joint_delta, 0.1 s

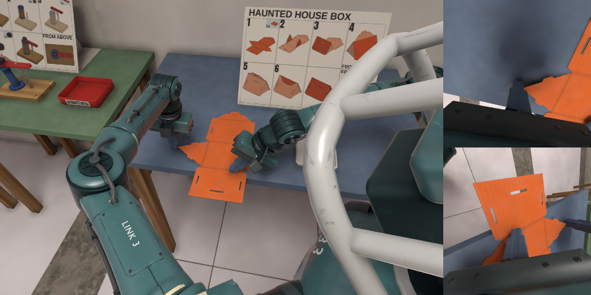R joints 89 28 -101 108 -111 49 -59, 464 28 16, 30 47 -83, 45 70 56, 0. L joints 92 19 -101 56 94 -83 5, 606 156 19, 3 4 -100, -54 -84 -5, 0. Torso joints 256. Base. Camera 30 216 627, 63 -22 -74, -37 -93 -3

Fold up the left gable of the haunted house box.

R497497498496499498499500 L516500510512506481509501 B500500500
